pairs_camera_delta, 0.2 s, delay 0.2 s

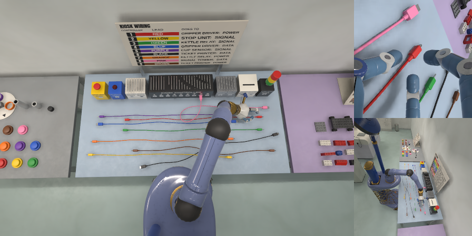R 452 -28 1263, 81 11 57, 33 72 -61, 32, tips 0 -24 147, 20 12 146, -21 12 146. Base. Camera 1264, 0 -26 -97

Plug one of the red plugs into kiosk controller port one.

position x=+8 y=+4 z=+10 rotation rx=+0.1 ry=+0.1 rz=+1.6 index index_x=+0 index_y=-1 index_z=+0 middle middle_x=+1 middle_y=+0 middle_z=+0 | base forward=+0 left=+0 turn_left=+0.0
